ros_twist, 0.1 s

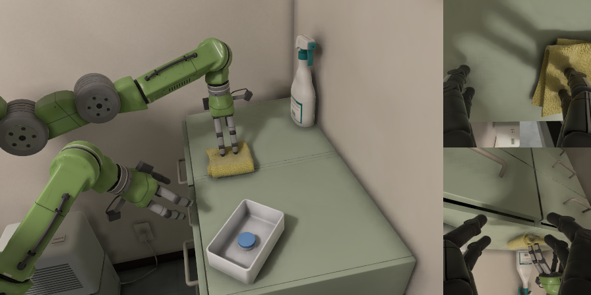R 493 116 5, 55 32 -77, -50 86 0, 84, tips 18 -50 147, 18 50 147, -18 50 147, -18 -50 147. L 657 351 -11, 0 -1 -100, -3 -100 1, 126, tips 18 74 147, 18 -74 146, -18 -74 146, -18 74 146. Camera 583 -473 556, 6 80 -59, 98 -15 -11

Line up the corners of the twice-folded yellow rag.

right_twist: {linear: {x: 0.000, y: 0.000, z: 0.000}, angular: {x: 0.00, y: 0.00, z: 0.00}}
right_gripper: {position: 0.102}
right_thumb: {thumb_x: 0.000, thumb_y: -0.060, thumb_z: 0.000}
right_index: {index_x: 0.000, index_y: 0.060, index_z: 0.000}
right_middle: {middle_x: 0.000, middle_y: 0.060, middle_z: 0.000}
right_ring: {ring_x: 0.000, ring_y: -0.060, ring_z: 0.000}
left_twist: {linear: {x: 0.000, y: 0.001, z: 0.049}, angular: {x: 0.00, y: 0.00, z: 0.00}}
left_gripper: {position: 0.113}
left_thumb: {thumb_x: 0.000, thumb_y: -0.050, thumb_z: 0.000}
left_index: {index_x: 0.000, index_y: 0.060, index_z: 0.000}
left_middle: {middle_x: 0.000, middle_y: 0.060, middle_z: 0.000}
left_ring: {ring_x: 0.000, ring_y: -0.050, ring_z: 0.000}
